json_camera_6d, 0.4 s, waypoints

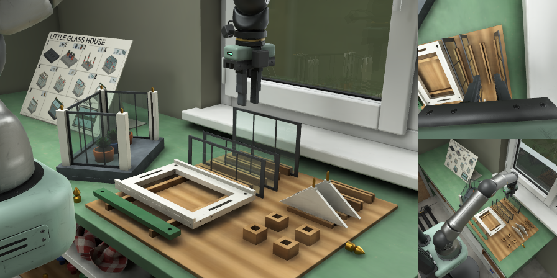R 89 -90 1057, 0 95 31, 80 -18 57, 26. Camera 1209, 0 -95 -32
{"arm": {"position": [0.089, -0.090, 1.057], "rotation": [-0.598, -0.253, 0.761, 0.802, -0.185, 0.569], "gripper": 0.026}}

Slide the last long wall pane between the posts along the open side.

{"arm": {"position": [0.142, -0.076, 1.055], "rotation": [-0.682, -0.232, 0.693, 0.731, -0.220, 0.646], "gripper": 0.025}}
